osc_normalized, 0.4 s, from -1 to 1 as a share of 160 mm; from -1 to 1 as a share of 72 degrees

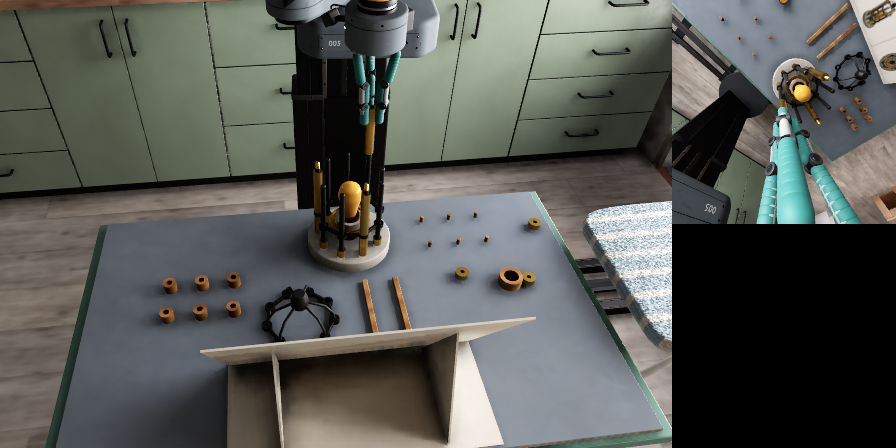R 388 34 288, 0 0 -100, 99 12 0, 15. Base. Camera 1279 -61 863, -72 3 -69, 3 100 1

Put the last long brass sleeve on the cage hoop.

[-0.003, 0.004, -0.416, 0.004, -0.007, -0.001, 0.85, 0.000, 0.000, 0.000]
